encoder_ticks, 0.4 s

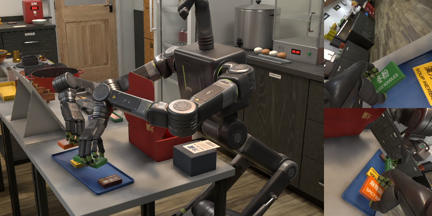R joints 70 22 -41 73 79 -86 -66, 601 -88 833, 22 4 -97, -14 99 1, 51, tips 15 13 125, 21 79 125, 4 79 126, -13 75 121, -27 74 109. L joints 87 19 -79 85 39 -105 77, 600 118 831, -9 21 -97, -91 -41 0, 51, tips 16 -13 124, 21 -78 125, 4 -79 125, -13 -78 121, -27 -74 109. Torso joints 185. Base. Camera 1059 1367 1443, -48 -82 -31, -86 51 -1
2848,2293,1581,2884,2951,1070,1299,51,15,13,125,21,79,125,4,79,126,-13,75,121,-27,74,109,3043,2263,1153,3016,2494,857,2924,51,16,-13,124,21,-78,125,4,-79,125,-13,-78,121,-27,-74,109,185,0,0,2048

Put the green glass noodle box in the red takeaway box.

2843,2423,1631,3004,3023,1010,1347,36,16,31,122,21,69,124,4,72,124,-12,74,122,-27,75,109,3059,2375,1170,3146,2528,932,2787,36,16,-30,122,21,-69,124,4,-73,124,-12,-76,122,-27,-74,109,185,0,0,2048
